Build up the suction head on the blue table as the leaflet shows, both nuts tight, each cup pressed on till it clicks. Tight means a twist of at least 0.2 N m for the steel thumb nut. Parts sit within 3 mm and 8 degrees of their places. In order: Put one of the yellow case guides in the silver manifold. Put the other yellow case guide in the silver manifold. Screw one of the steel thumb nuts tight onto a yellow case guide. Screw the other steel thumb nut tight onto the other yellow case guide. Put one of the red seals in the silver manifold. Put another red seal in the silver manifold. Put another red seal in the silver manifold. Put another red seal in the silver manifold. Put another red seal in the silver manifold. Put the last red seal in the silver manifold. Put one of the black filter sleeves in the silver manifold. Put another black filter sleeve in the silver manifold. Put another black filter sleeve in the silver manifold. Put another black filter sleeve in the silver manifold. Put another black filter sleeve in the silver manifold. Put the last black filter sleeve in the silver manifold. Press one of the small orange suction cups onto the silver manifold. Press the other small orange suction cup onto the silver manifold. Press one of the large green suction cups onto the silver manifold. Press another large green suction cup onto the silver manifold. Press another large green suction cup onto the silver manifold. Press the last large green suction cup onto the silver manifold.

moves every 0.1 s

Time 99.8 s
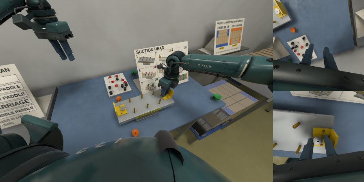C546 R541601339501600500570499572029e593530288 L427546342499600500403499523028e382523292 E515546

R501500500500447500500
R500499500500447500500
R500500500500447500500
R500500500500447500500
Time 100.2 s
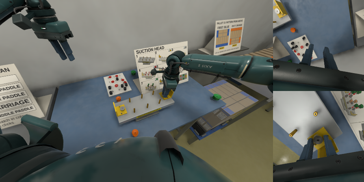C546 R542601340501600501496499600029e593531287 L427546342499600500403499523028e382523292 E515546

R500500500500447500500
R499500500500447500500
R499500500500447500500
R500500500500447500500
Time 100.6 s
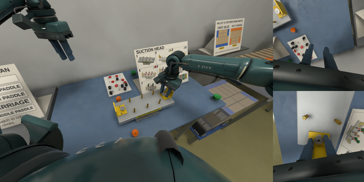C546 R542601340500600501432499573029e593532287 L427546342499600500403499523028e382523292 E515546

R501500500500447500500
R500500500500447500500
R500500500500447500500e500500500
R500500500500447500500
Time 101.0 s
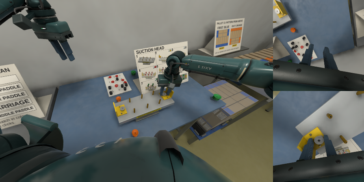C546 R541601341499600501400499492029e594534287 L427546342499600500403499523028e382524292 E515546

R500500500500449500500
R500501500500461500500
R500500500500476499500
R500500500500489499500
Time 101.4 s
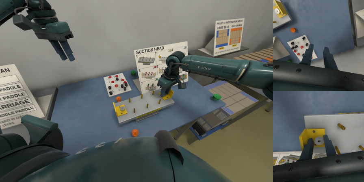C546 R541601340499600500417499445029e594535287 L427546342499600500403499523028e382524292 E515546

R500499501500497500500
R500500500
R500500500500500500471
hold
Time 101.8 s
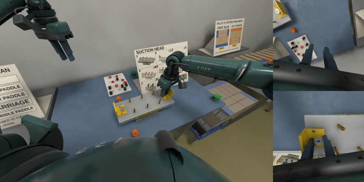C546 R541601340499600500418499443025e594535288 L427546342499600500403499523028e382524292 E515546

hold
hold
R501500501501504500500
R501500501501523500500
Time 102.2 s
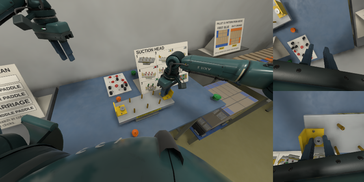C546 R541601340499600500414499449024e594535287 L427546342499600500403499523028e382524292 E515546

R502500501500544500500
R502500501500553500500e499494500
R502500501500555500500
R502500501500556500500
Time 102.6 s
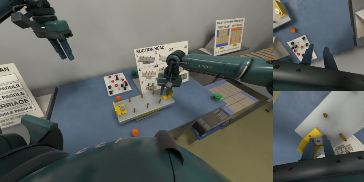C546 R541600340499600501403499524023e594532287 L427545342499600500403499523028e382523292 E515546

R502500501500556500500
R502500501500556500500
R502500501500556500500
R502500501500555500500
